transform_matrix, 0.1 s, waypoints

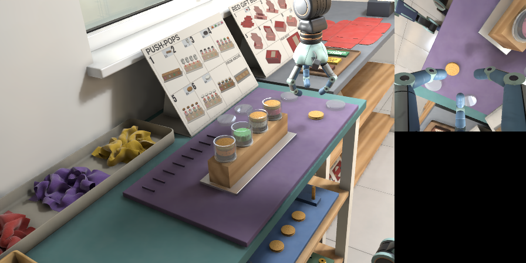R 357 -114 111, 0 1 -100, 100 4 0, 56, tips 0 -36 137, 31 18 137, -31 18 137. Base. Camera -99 985 651, 55 -68 -48, -81 -58 -10
matrix: -0.042 0.999 0.002 0.357 0.999 0.042 0.009 -0.114 0.009 0.002 -1.000 0.111; gripper: 0.056; thumb: 0.000 -0.036 0.137; index: 0.031 0.018 0.137; middle: -0.031 0.018 0.137
base: 0.000 0.000 0.000

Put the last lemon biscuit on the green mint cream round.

matrix: -0.033 0.999 -0.002 0.349 0.999 0.033 0.006 -0.137 0.006 -0.001 -1.000 0.077; index: 0.032 0.018 0.138
